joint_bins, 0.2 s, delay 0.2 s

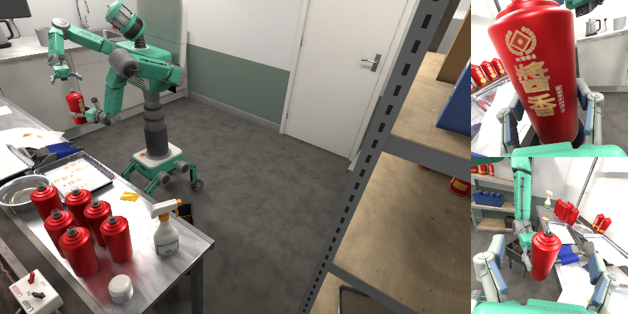R joints 125 48 50 122 50 -19 48, 467 -73 1051, 21 96 -18, 98 -21 0, 116. L joints 118 10 20 116 -66 68 -6, 489 11 914, 38 -93 0, -93 -38 0, 75. Torso joints 231. Base. Camera 1020 1516 1622, -65 -50 -57, -64 77 7

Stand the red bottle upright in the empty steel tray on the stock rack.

122 125 134 126 132 132 125 229 128 128 128 127 127 128 129 145 128 128 128 128
